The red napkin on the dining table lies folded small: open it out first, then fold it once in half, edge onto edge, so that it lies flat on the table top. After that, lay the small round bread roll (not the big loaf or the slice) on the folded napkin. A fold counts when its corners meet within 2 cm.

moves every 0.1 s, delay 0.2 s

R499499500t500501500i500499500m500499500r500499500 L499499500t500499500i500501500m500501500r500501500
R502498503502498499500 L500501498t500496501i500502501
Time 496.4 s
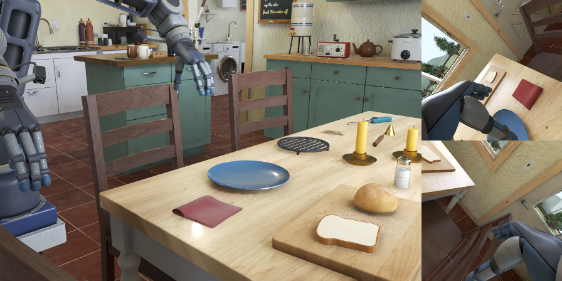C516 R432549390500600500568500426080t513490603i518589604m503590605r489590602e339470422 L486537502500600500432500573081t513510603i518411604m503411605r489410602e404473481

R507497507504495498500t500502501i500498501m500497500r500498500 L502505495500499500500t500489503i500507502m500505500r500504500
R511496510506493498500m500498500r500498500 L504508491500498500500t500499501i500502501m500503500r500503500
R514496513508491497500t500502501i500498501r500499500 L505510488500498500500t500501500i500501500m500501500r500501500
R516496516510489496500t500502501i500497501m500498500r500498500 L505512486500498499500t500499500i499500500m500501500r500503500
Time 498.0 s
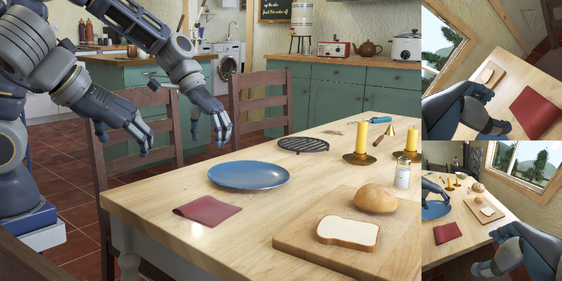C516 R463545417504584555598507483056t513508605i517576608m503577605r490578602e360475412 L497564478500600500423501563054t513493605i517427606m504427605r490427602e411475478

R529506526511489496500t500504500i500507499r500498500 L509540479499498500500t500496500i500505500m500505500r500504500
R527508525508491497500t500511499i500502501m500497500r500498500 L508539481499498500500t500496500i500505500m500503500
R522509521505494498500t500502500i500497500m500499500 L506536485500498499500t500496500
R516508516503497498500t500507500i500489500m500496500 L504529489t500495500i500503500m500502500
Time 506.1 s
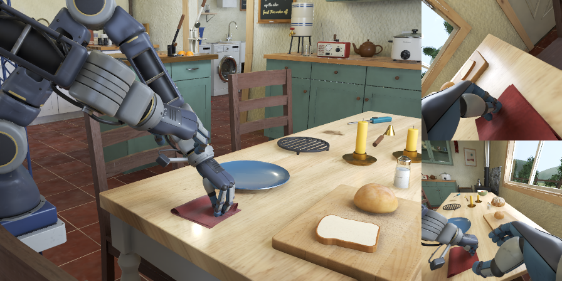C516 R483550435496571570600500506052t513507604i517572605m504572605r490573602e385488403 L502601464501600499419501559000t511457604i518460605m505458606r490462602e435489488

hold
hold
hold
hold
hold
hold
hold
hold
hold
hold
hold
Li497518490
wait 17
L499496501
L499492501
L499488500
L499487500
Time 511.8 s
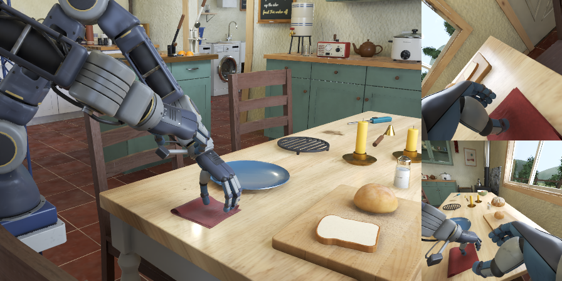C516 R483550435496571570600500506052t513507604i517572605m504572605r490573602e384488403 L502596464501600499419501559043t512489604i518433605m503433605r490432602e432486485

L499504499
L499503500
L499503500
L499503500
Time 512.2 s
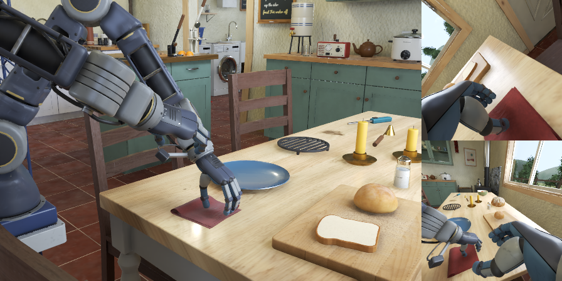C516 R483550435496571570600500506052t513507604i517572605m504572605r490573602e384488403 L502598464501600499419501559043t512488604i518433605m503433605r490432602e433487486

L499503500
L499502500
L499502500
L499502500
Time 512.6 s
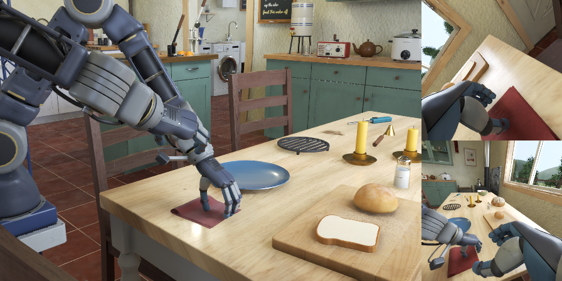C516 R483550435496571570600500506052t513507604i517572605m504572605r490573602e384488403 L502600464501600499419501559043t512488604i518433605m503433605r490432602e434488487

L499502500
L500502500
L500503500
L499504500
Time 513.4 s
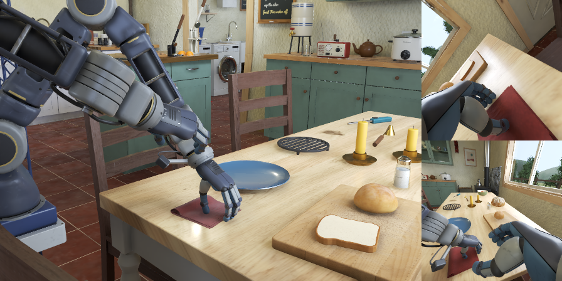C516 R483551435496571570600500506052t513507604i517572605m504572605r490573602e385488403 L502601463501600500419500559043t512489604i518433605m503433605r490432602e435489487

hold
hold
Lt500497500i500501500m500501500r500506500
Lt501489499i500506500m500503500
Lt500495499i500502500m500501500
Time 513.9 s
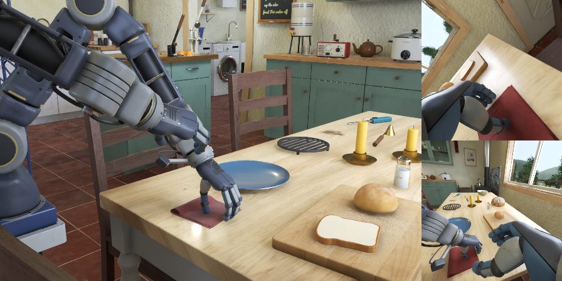C516 R483550435496571570600500506052t513507604i517572605m504572605r490573602e385488403 L502601463501600500419501559043t512489605i518433605m503433605r490433602e435489487

Lt501487497i500507499m500504499r500503500
Lt500498500i500501500m500501500r500503500
Lt501491499i500505500m500503500
Lt501485497i499509499m500506499r500503500
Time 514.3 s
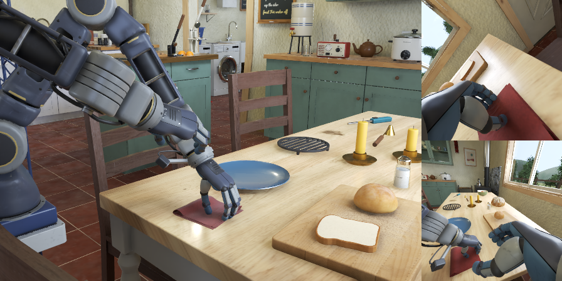C516 R483550435496571570600500506052t513507604i517572605m504572605r490573602e385488403 L502601464501600500419501559030t513480603i518439605m503436605r490439602e435489487

Lt501486497r500503500
Lt501486496i500510498m500507499r500504500
Lt500496499i500505499r500505500
Li500502500r500505500
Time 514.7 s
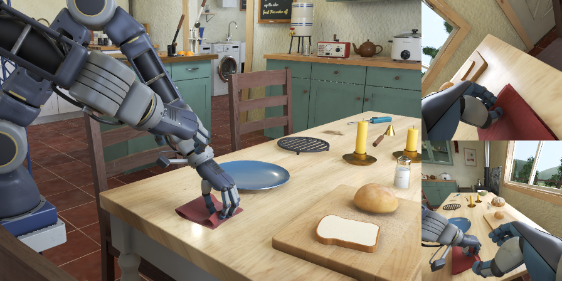C516 R483550435496571570600500506052t513507604i517572605m504572605r490573602e385488403 L502601463501600499419501559010t514467601i517447604m503442604r490443602e435489488

Lt499503501r500504500
Lt499504502i500499501m500501501r500503500
Lt499505502i500498501m500500501
Lt500505502r500502500
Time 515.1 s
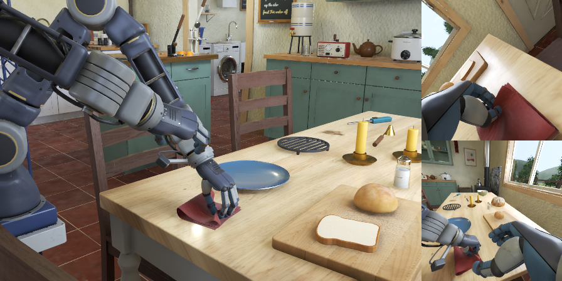C516 R483550435496571570600500506052t513507604i517572605m504572605r490573602e385488403 L502601464501600499419501559006t513466601i517450604m503445604r490448602e435489488

Lr500502500
Lt500503501
hold
Lt500502501i500499501
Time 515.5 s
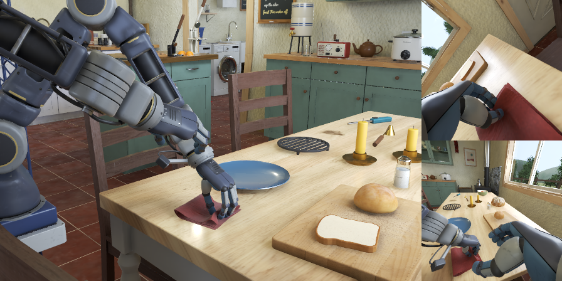C516 R483550435496571570600500506052t513507604i517572605m504572605r490573602e385488403 L502601464501600499419501559011t513471603i517448605m503445605r490450602e435489488

Lt500502501
Lt500499500i501500500m500501500
Lr500501500
Lt500497499i500502499m500502500
Lt501490497i499506498m500504499
Lt502483494i499510497m500506498
Lt502484493i500509497r500501500
Lt502482491i500511496m500506498
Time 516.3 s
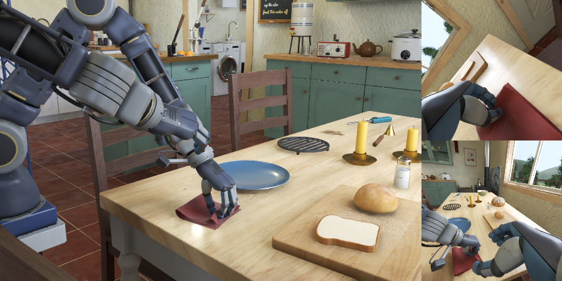C516 R483550435496571570600500506052t513507604i517572605m504572605r490573602e385488403 L502601464501600499419501559004t513466602i517452604m503448604r490451602e435489488

Lt503479489i499513495m500507498r500502500
Lt503479488i499514494
Lt503478488m501507497r500502500
Li500515494m501507497r500502500
Lm501508497
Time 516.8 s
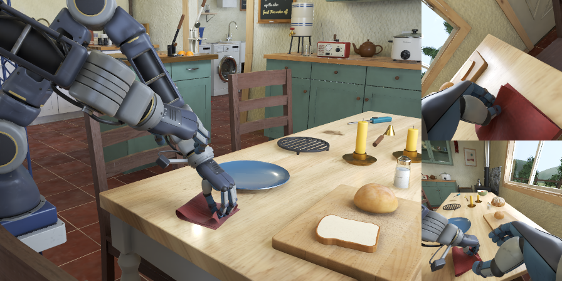C516 R483550435496571570600500506052t513507604i517572605m504572605r490573602e385488403 L502601463501600499419501559000t514463602i518453604m503451604r490453602e435489488

Lt502477487
Li496515493r500501500
Lm500509497
Li497516493r500501500
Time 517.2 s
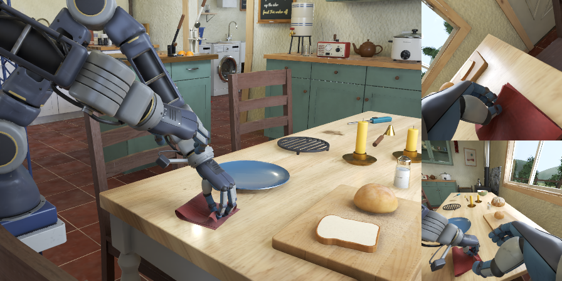C516 R483550435496571570600500506052t513507604i517572605m504572605r490573602e385488403 L502601464501600499419501559000t515463602i521453604m504451604r490455602e435489488

hold
Lt504476487m500508496
Lr500501500
hold
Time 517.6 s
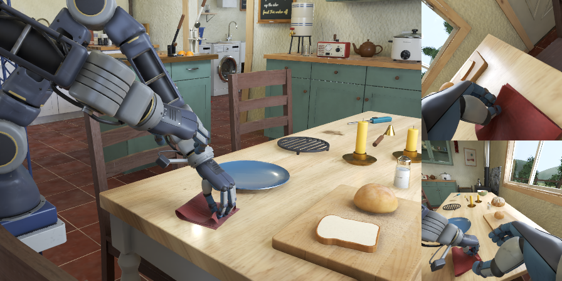C516 R483550435496571570600500506052t513507604i517572605m504572605r490573602e385488403 L502601463501600499419501559000t513463602i519453605m504452605r490456602e435489488

Li498517492m501509496
hold
Li499517492
hold
L499494501
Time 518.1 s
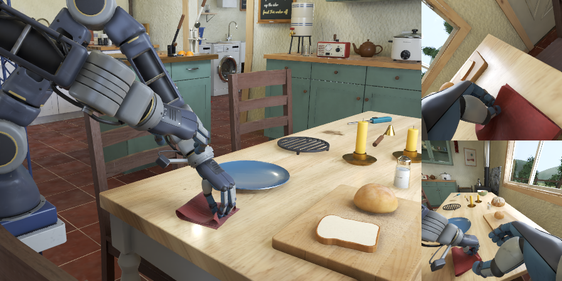C516 R483550435496571570600500506052t513507604i517572605m504572605r490573602e385488403 L502601463501600499419501559000t512463602i514453604m504452605r490457602e435489488

L498486502t503476486
L498478503r500501500
L498472506
L497466510
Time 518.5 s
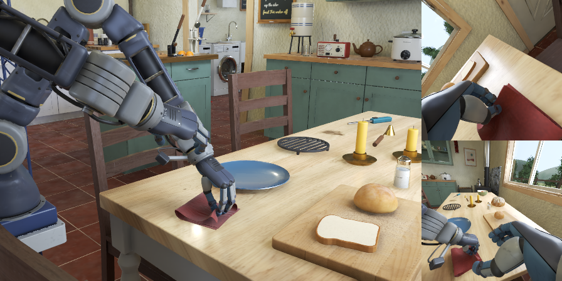C516 R483550435496571570600500506052t513507604i517572605m504572605r490573602e385488403 L502598464501600499419501559000t514463602i519453605m504452605r490457602e433487486

L496461513
L495457514
L495455513
L495455511499500500500
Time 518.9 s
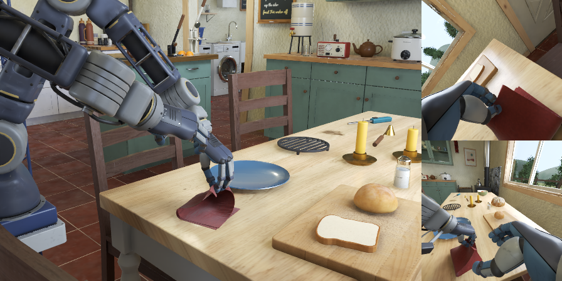C516 R483550435496571570600500506052t513507604i517572605m504572605r490573602e385488403 L501584468501600499419501559000t514463602i519453605m504452605r490458602e424481481

L495454509499500499500
L496453507
L496453506
L496453506499500499500
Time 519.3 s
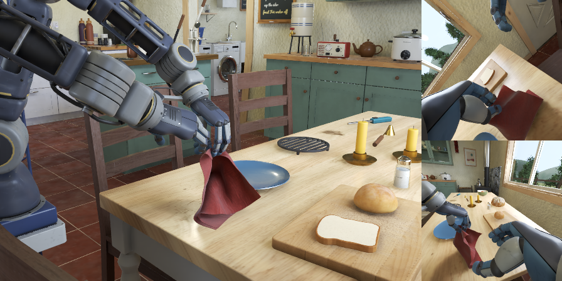C516 R483550435496571570600500506052t513507604i517572605m504572605r490573602e385488403 L499565473502600499419502559000t514463602i519453605m504452605r490458602e412475477

L497453504
L497454504
L497455503499500499500
L497459502
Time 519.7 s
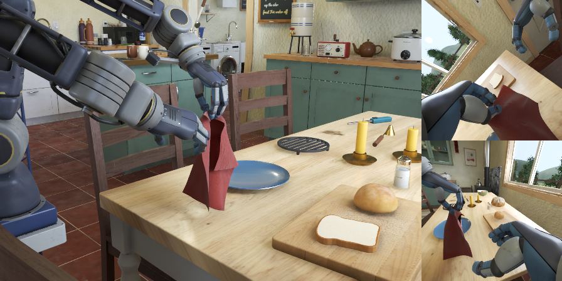C516 R483550435496571570600500506052t513507604i517572605m504572605r490573602e385488403 L498544475503600498419504559000t514463602i519453605m504452605r490458602e403472474

L497464502
L497471502
L498478501499500499500
L499487500
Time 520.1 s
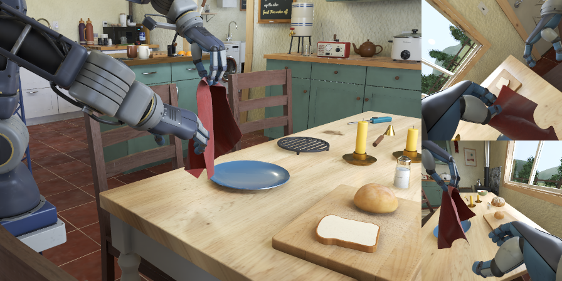C516 R483550435496571570600500506052t513507604i517572605m504572605r490573602e385488403 L497526476504600497419505559000t514463602i519453605m504452605r490458602e399472473

hold
hold
L499499501
hold
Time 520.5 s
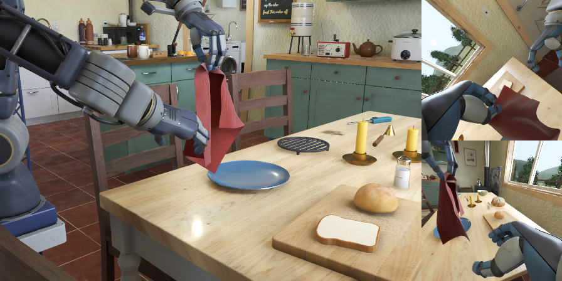C516 R483550435496571570600500506052t513507604i517572605m504572605r490573602e385488403 L497520476504600496419506559000t514463602i519453605m504452605r490458602e398471473

hold
hold
hold
hold
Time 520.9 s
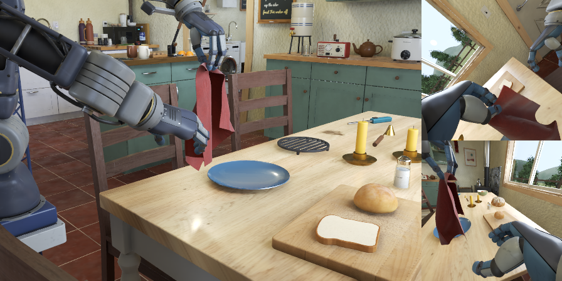C516 R483550435496571570600500506052t513507604i517572605m504572605r490573602e385488403 L497520476504600496419506559000t514463602i519453605m504452605r490458602e398471473

hold
hold
hold
hold
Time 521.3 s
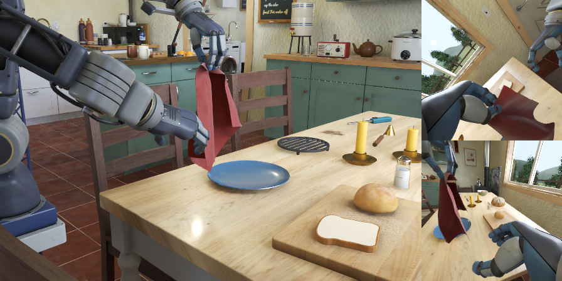C516 R483550435496571570600500506052t513507604i517572605m504572605r490573602e385488403 L497520476504600496419506559000t514463602i519453605m504452605r490458602e398471473

hold
hold
hold
hold
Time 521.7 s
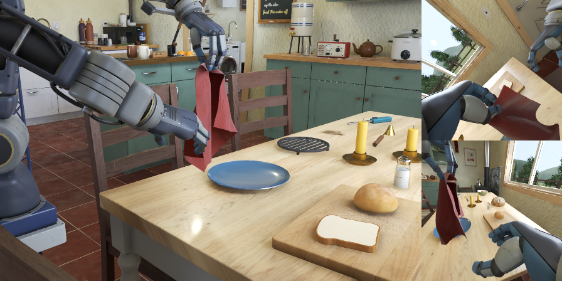C516 R483550435496571570600500506052t513507604i517572605m504572605r490573602e385488403 L497520476504600496419506559000t514463602i519453605m504452605r490458602e398471473

hold
hold
hold
hold
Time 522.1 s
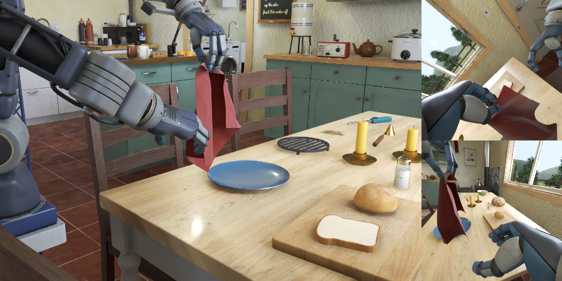C516 R483550435496571570600500506052t513507604i517572605m504572605r490573602e385488403 L497520476504600496419506559000t514463602i519453605m504452605r490458602e398471473

hold
hold
hold
hold
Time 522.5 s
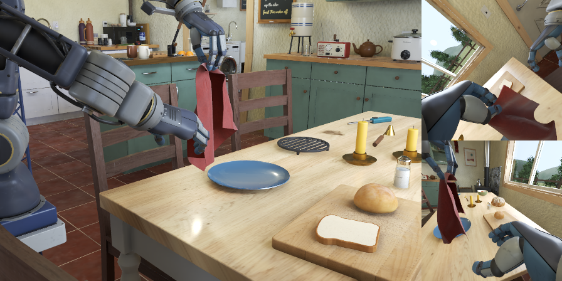C516 R483550435496571570600500506052t513507604i517572605m504572605r490573602e385488403 L497520476504600496419506559000t514463602i519453605m504452605r490458602e398471473

hold
hold
hold
hold
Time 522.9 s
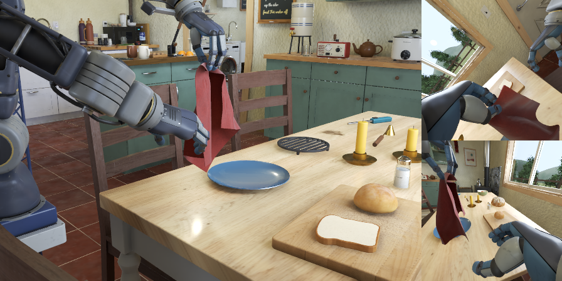C516 R483550435496571570600500506052t513507604i517572605m504572605r490573602e385488403 L497520476504600496419506559000t514463602i519453605m504452605r490458602e398471473

hold
R502502506501504500500
R505506512502507500500t500501500i500499500m500499500r500499500
R507509518502510500500
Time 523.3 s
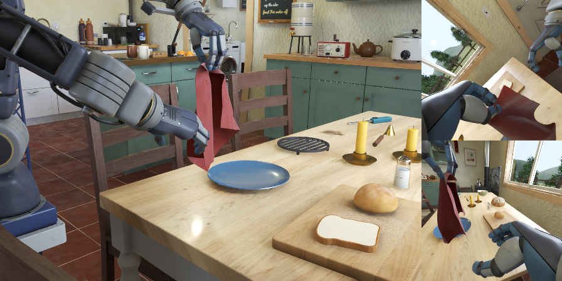C516 R483550435496571570600500506052t513507604i517572605m504572605r490573602e385488403 L497520476504600496419506559000t514463602i519453605m504452605r490458602e398471473

R510512522503512499500r500498500
R512516528504513499500m500499500
R513519531503514499500t500502500i500499500
R511519529502511499500t500501500m500499500
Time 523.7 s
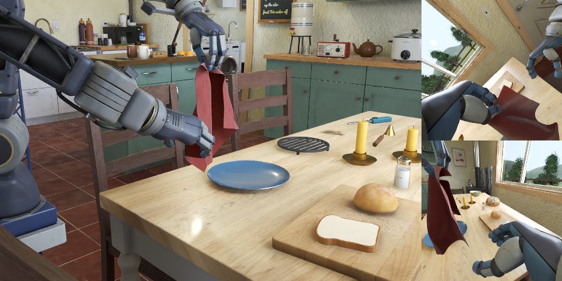C516 R487554442506568573600500492051t513508604i517571605m504571605r490572602e386489405 L497520476504600496419506559000t514463602i519453605m504452605r490458602e398471473

R508517525502507500500e515512500
R507516522501505500500e513508514
R506515522501504500500e511505526
R505513519
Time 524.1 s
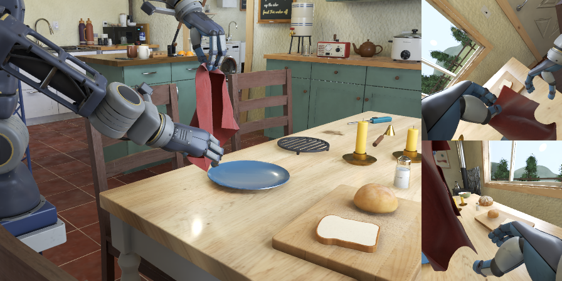C516 R493563454518565574597500476049t513509604i517570605m504570605r490571602e392494405 L497520476504600496419506559000t514463602i519453605m504452605r490458602e398471473

R504510514
R502506509500501499500
R500502504
hold
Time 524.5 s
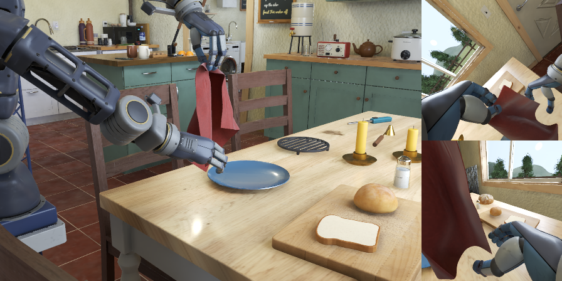C516 R496569462521565573596500472049t513509604i517570605m504570605r490571602e396496414 L497520476504600496419506559000t514463602i519453605m504452605r490458602e398471473

R499499500
hold
hold
hold
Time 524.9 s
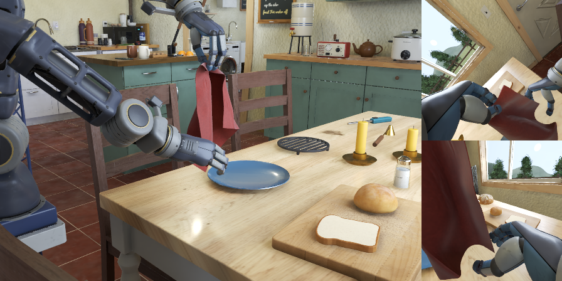C516 R496570463522564573596500472049t513509604i517570605m504570605r490571602e396496417 L497520476504600496419506559000t514463602i519453605m504452605r490458602e398471473

Rt500505500i500495500m500495500r500495500
hold
Rt500505500i500495500m500495500r500495500
Rt500504500i500495500m500495500r500495500
Rt500504500i500495500m500495500r500495500
Rt500504500i500495500m500495500r500495500
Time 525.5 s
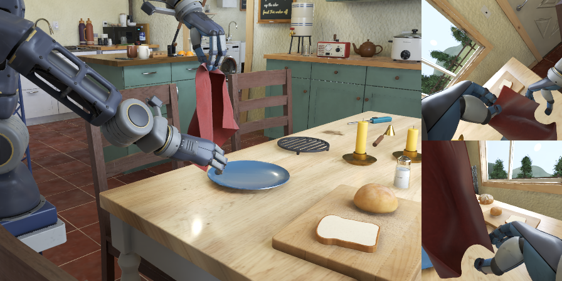C516 R496570463522564573596500472040t513513604i517565605m504566605r490566602e396496417 L497520476504600496419506559000t514463602i519453605m504452605r490458602e398471473

Rt500504500i500496500m500495500r500495500
Rt500504500i500496500m500495500r500495500
Rt500504500i500496500m500495500r500495500
Rt500504500i501496500m500495500r500495500
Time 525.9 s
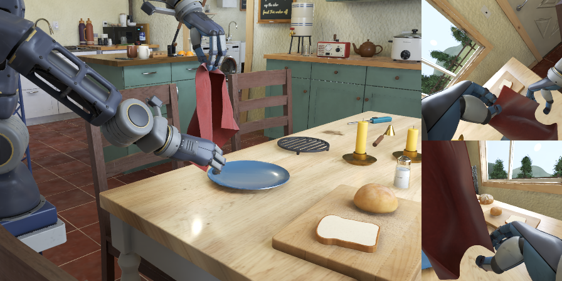C516 R496570463522564573596500472029t513518604i517559605m504559605r490560602e396496417 L497520476504600496419506559000t514463602i519453605m504452605r490458602e398471473

Rt500504500i501496500m500495500r500495500
Rt499504500i500496500m500495500r500495500
Rt499504500i500496500m500495500r500495500
Rt500504500i500495500m500495500r500495500
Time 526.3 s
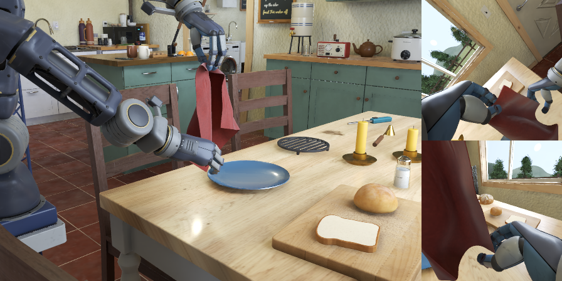C516 R496570463522564573596500472019t513522604i518554605m504553605r490553602e396496417 L497520476504600496419506559000t514463602i519453605m504452605r490458602e398471473

Rt500505500i500495500m500495500r500495500
Rt500505500i500495500m500494500r500495500
Rt500505500i500495500m500495500r500495500
Rt500505500i500495500
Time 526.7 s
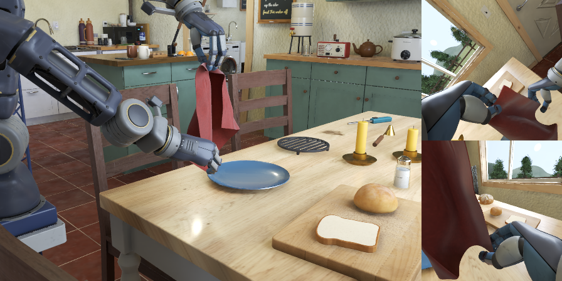C516 R496570463522564573596500472008t513527605i518549605m504547606r490547602e396496417 L497520476504600496419506559000t514463602i519453605m504452605r490458602e398471473

Rt500505500i500495500m500496500r500496500
Rt500505500i500494499m500495500r500495500
Rt500507499i500494498
Rt500509499i499496499m500497498
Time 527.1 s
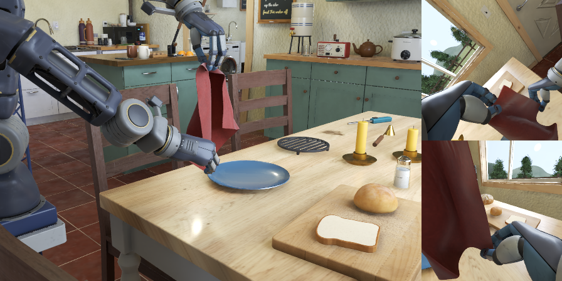C516 R496570463522564573596500472000t512532605i518544606m504542606r490542603e396496417 L497520476504600496419506559000t514463602i519453605m504452605r490458602e398471473

Rt502520493i498489496m501492496
Rt504532485i497483492m501489494
R494496498497498500500t505537479i497480489m501487492 L498504503499498500500
R487493495493495500500 L497510508498494501500
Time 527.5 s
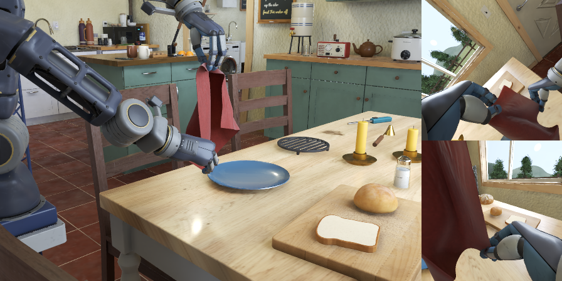C516 R496570463522564573596500472000t512532606i518542605m504541607r490538603e396496417 L497520476504600496419506559000t514463602i519453605m504452605r490458602e398471473

R481491493491494501500i497481490 L497514511496492502500
R479488493490494500500t506533481 L497516512495491502500
R479486494489493499500 L496519513495489503500
R477482496488493500500 L496521515495487503500
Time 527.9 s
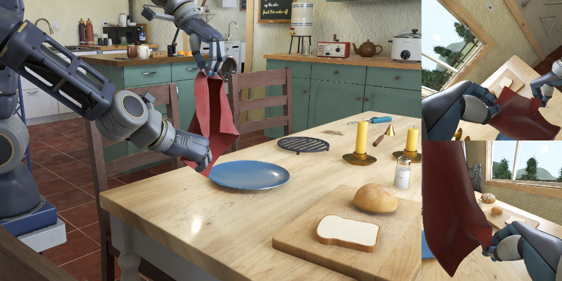C516 R491568461517571569597498478000t511536605i518540605m503541606r490538603e393493412 L496524479503600493415506552000t514463602i519453605m504452605r490458602e398471473

R474478497487493501500 L496524517494485504500
R475474498487495500500 L496524518493484504500
R477474500488496500500 L496523517493484504500
R479473503489497500500 L496522515494484504500
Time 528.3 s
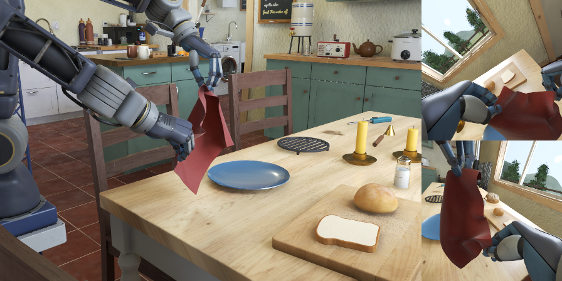C516 R481561459511582557599495488000t510536605i518539605m503541607r490538603e382484418 L495534485500599485406505535000t515463602i519453605m504452605r490458602e399472474

R480473505490498499500 L496521515494484504500
R483474505491499499500t508532482 L496518514494485503500
R487476506492500500500 L497516511495487503500
R490480505494501500500 L497512509496490503500
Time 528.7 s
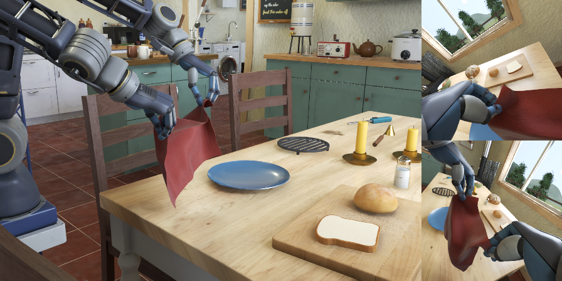C516 R472550459509590542600493494000t507538604i518538604m503543608r490538603e369477428 L494544491499597475401501510000t515463602i519453605m504452605r490458602e401472476

R492485504496501499500 L498508507497493502500
L498504503499496500500
R498497501
R499499501 L499499500500500500500
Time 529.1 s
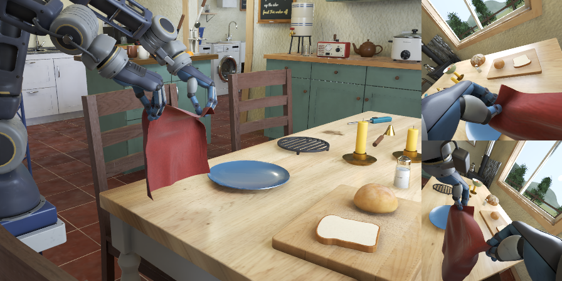C516 R468541461510594534599492494000t504540603i517537604m503545608r490538603e361475432 L493550495499595468400497494000t515463602i519453605m504452605r490458602e402473477

hold
hold
hold
hold
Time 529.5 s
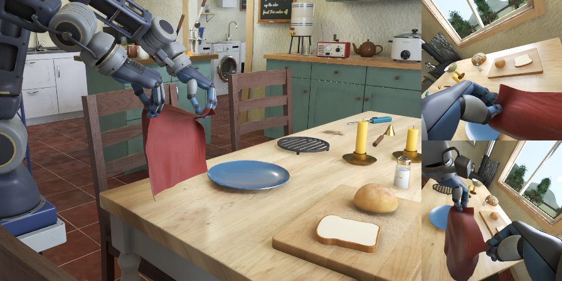C516 R468541461510594534599492494000t504541602i517537604m503545609r490538603e361475432 L493551495499595468400497493000t515463602i519453605m504452605r490458602e402473477

hold
R504507497496499500500 L503508498501497500500
R510516494492499500500 L507518494503493501500
R516523490490500500500 L513525489504490502500
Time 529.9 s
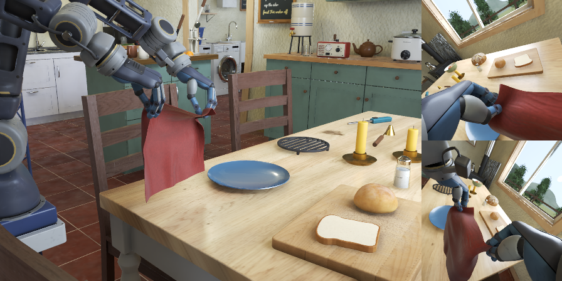C516 R468541461510594534599492494000t504541602i517537604m503545609r490538603e361475432 L493551495499595468400497493000t515463602i519453605m504452605r490458602e402473477

R521527485491501500500 L519527486504489501500
R525530481 L523527484504489501500
R527531480499500499500t512527485 L524526482503489501500
R528531479500500498500 L523526482502489500500
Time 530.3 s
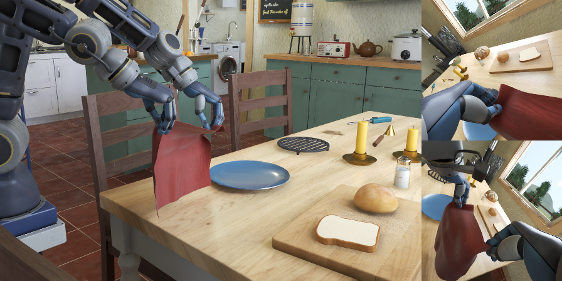C516 R475551456509597521600491495000t504541602i517537604m503545609r490538603e369479436 L499561491501596473402496480000t515463602i519453605m504452605r490458602e408474476

R527532480500500498500 L522526484501489500500
R526533480500500498500 L522525485501489500500
R526533480500501498500 L522525484501489500500
R526533481500501498500 L522526484501489501500
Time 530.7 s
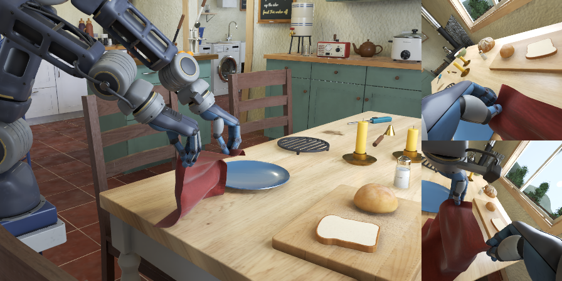C516 R487565447511597520599490495000t504541602i517537604m503545609r490538603e384486431 L510573483504597477407495464000t515463602i519453605m504452605r490458602e420478471

R526534482500500498500 L522526484501489502500
R525534481 L522525484502490502500
R524533481500500499500 L522524484503491502500
R521530484 L521522485504492502500
